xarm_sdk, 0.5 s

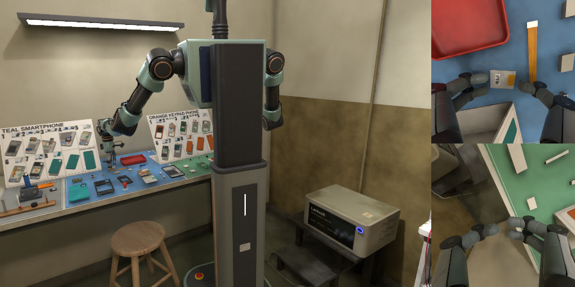R 490 -322 116, 0 0 -100, 20 98 0, 13, tips 0 -15 130, 12 14 130, -12 15 131. L 512 496 11, 0 0 -100, -99 10 0, 45, tips 0 32 129, 12 -30 131, -12 -30 131. Base. Camera -967 384 511, 91 -31 -27, -33 -94 -3
right.set_servo_cartesian([489.6, -321.9, 115.7, 180.0, 0.0, 168.4])
right.set_gripper_position(86)
right.move_thumb(0.0, -15.4, 129.9)
right.move_index(11.5, 14.3, 130.4)
right.move_middle(-11.5, 14.7, 130.5)
left.set_servo_cartesian([511.9, 496.0, 11.5, 179.8, 0.1, -95.9])
left.set_gripper_position(302)
left.move_thumb(0.0, 31.6, 129.4)
left.move_index(11.5, -30.3, 130.8)
left.move_middle(-11.5, -30.3, 130.8)
base.move(0.0, 0.0, 0.0)

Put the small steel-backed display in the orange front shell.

right.set_servo_cartesian([489.4, -321.8, 115.6, 179.9, 0.0, 168.4])
right.set_gripper_position(87)
right.move_thumb(0.0, -15.3, 129.9)
right.move_index(11.5, 14.6, 130.5)
right.move_middle(-11.5, 15.1, 130.5)
left.set_servo_cartesian([511.6, 496.7, 6.7, 179.8, 0.1, -95.8])
left.set_gripper_position(306)
left.move_thumb(0.0, 31.4, 129.4)
left.move_index(11.5, -30.6, 130.8)
left.move_middle(-11.5, -30.6, 130.8)
base.move(-0.3, 0.1, 0.0)
